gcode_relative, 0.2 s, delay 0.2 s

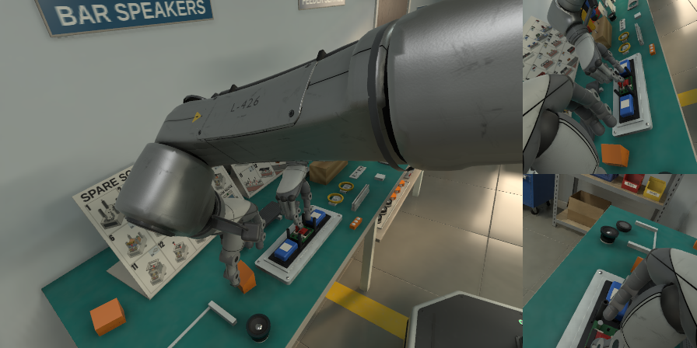R 584 198 78, -30 7 -95, 18 98 2, 12, tips 15 31 134, 16 70 136, 7 47 81, -10 43 72. L 566 486 218, 0 0 -100, -21 98 0, 66, tips 12 -10 134, 26 -92 135, 7 -92 135, -11 -44 71. Base. Camera 347 744 565, 48 -73 -49, -86 -49 -11

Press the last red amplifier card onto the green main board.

T1 G91 G1 X0.9 Y0.0 Z1.6 A-0.7 B-1.6 C0.0 S12.1
T2 G91 G1 X0.0 Y0.0 Z0.0 A0.0 B0.0 C0.0 S66.4
